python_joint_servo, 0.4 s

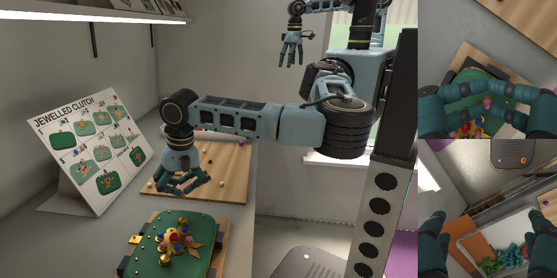R joints -1 140 24 115 -37 84 123, 365 -248 327, 0 0 -100, 0 100 0, 112, tips 19 -66 131, 19 66 131, -19 66 131, -19 -66 131. L joints 100 123 -98 108 -89 86 -135, 264 570 103, 12 -8 -99, -50 -87 1, 0, tips 19 6 108, 19 -7 108, -19 -10 109, -19 10 110. Torso joints 631. Base. Camera -167 1001 476, 58 -73 -36, -78 -62 0
right.servo_j([-0.020, 2.447, 0.413, 2.002, -0.638, 1.465, 2.154])
right.gripper.move(0.112)
right.move_thumb(0.019, -0.066, 0.131)
right.move_index(0.019, 0.066, 0.131)
right.move_middle(-0.019, 0.066, 0.131)
right.move_ring(-0.019, -0.066, 0.131)
left.servo_j([1.753, 2.139, -1.719, 1.877, -1.557, 1.505, -2.349])
left.gripper.move(0.000)
left.move_thumb(0.019, 0.006, 0.108)
left.move_index(0.019, -0.007, 0.108)
left.move_middle(-0.019, -0.010, 0.109)
left.move_ring(-0.019, 0.010, 0.110)
torso.move(0.631)
base.move(0.000, 0.000, 0.000)

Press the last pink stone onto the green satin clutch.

right.servo_j([-0.018, 2.451, 0.418, 1.990, -0.632, 1.478, 2.150])
left.servo_j([1.728, 2.128, -1.731, 1.657, -1.537, 1.479, -2.597])
left.move_thumb(0.019, 0.005, 0.107)
left.move_index(0.019, -0.004, 0.106)
left.move_middle(-0.019, -0.006, 0.106)
left.move_ring(-0.019, 0.005, 0.106)
torso.move(0.627)
